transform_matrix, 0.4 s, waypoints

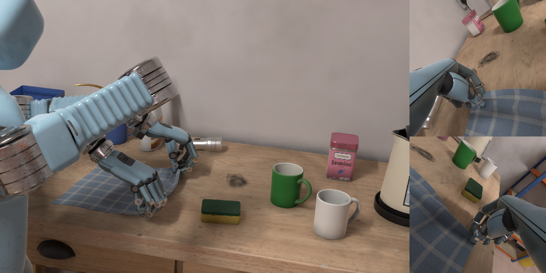R 423 64 912, -4 3 -100, 72 -69 -5, 0, tips 16 79 126, 25 93 128, 6 92 128, -11 90 122, -28 93 106. L 606 216 912, -5 1 -100, -99 16 5, 0, tips 16 -79 126, 25 -93 127, 7 -92 128, -11 -90 122, -27 -93 106. Camera -169 -1101 1643, 50 78 -38, 85 -53 5
right matrix: 0.694 0.719 -0.035 0.423 0.720 -0.694 0.034 0.064 0.000 -0.049 -0.999 0.912; gripper: 0.000; thumb: 0.016 0.079 0.126; index: 0.025 0.093 0.128; middle: 0.006 0.092 0.128; ring: -0.011 0.090 0.122; little: -0.028 0.093 0.106
left matrix: -0.161 -0.986 -0.052 0.606 -0.987 0.161 0.009 0.216 -0.001 0.053 -0.999 0.912; gripper: 0.000; thumb: 0.016 -0.079 0.126; index: 0.025 -0.093 0.127; middle: 0.007 -0.092 0.128; ring: -0.011 -0.090 0.122; little: -0.027 -0.093 0.106

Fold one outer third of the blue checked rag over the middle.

right matrix: 0.695 0.718 -0.033 0.439 0.719 -0.694 0.035 0.046 0.002 -0.048 -0.999 0.912; thumb: 0.017 0.091 0.123; index: 0.024 0.086 0.126; middle: 0.006 0.088 0.126; ring: -0.011 0.091 0.122
left matrix: -0.161 -0.986 -0.052 0.621 -0.987 0.161 0.009 0.199 -0.001 0.053 -0.999 0.912; thumb: 0.016 -0.088 0.124; index: 0.024 -0.089 0.126; middle: 0.007 -0.088 0.127; ring: -0.011 -0.091 0.122
